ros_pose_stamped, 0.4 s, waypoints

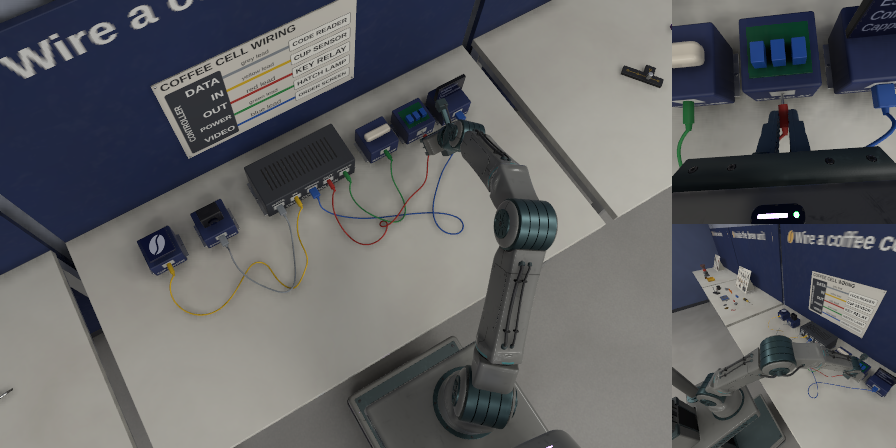R 689 -292 50, 52 0 -86, 0 -100 0, 10. Base. Camera 122 312 1441, 32 -17 -93, -49 -87 -1
pose: {position: {x: 0.6885, y: -0.2922, z: 0.0498}, orientation: {x: 0.963, y: 0.003, z: 0.269, w: 0.000}}
gripper: {position: 0.0103}
base: {forward: 0.0000, left: 0.0000, turn_left: 0.000}

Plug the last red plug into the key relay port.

pose: {position: {x: 0.7053, y: -0.2917, z: 0.0491}, orientation: {x: 0.959, y: 0.002, z: 0.284, w: 0.004}}
gripper: {position: 0.0000}
base: {forward: -0.0001, left: 0.0000, turn_left: 0.000}
